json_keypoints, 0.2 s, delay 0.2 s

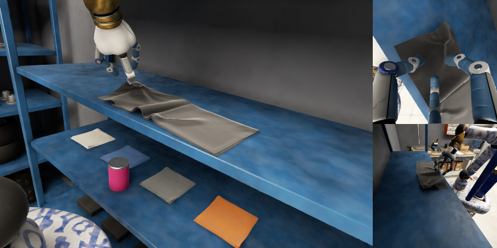R 224 339 1306, 16 58 -80, 98 -15 9, 42, tips 0 -29 147, 25 14 146, -25 14 146. Camera 295 -276 1424, 15 91 -39, 99 -13 10
{"arm": {"points": [204.5, 269.2, 1401.8, 193.8, 343.4, 1303.1, 254.8, 333.8, 1308.8], "thumb": [0.0, -29.3, 146.7], "index": [25.2, 14.1, 146.2], "middle": [-25.1, 14.2, 146.4]}}

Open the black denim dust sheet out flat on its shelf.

{"arm": {"points": [189.3, 282.6, 1404.1, 178.1, 361.3, 1309.0, 239.4, 352.9, 1315.1], "thumb": [0.0, -29.0, 146.0], "index": [25.4, 14.3, 146.3], "middle": [-25.4, 14.4, 146.5]}}
